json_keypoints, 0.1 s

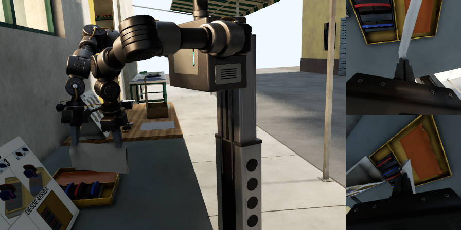R 598 -31 176, 14 16 -98, -63 -75 -21, 3. L 461 87 175, -14 -16 -98, -62 -75 21, 2. Base. Camera 710 1138 480, -40 -90 -20, -91 42 -6
{"right": {"points": [581.1, -50.7, 292.8, 604.7, -22.9, 178.0, 590.6, -39.8, 173.2]}, "left": {"points": [478.0, 106.1, 292.7, 454.5, 78.9, 177.7, 468.3, 95.7, 173.0]}, "base": [0.0, 0.0, 0.000]}

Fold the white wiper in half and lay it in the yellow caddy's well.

{"right": {"points": [618.7, -55.8, 291.6, 639.2, -20.4, 178.2, 627.4, -41.0, 172.2]}, "left": {"points": [492.5, 87.9, 290.7, 472.6, 53.5, 176.8, 484.3, 74.0, 171.2]}}
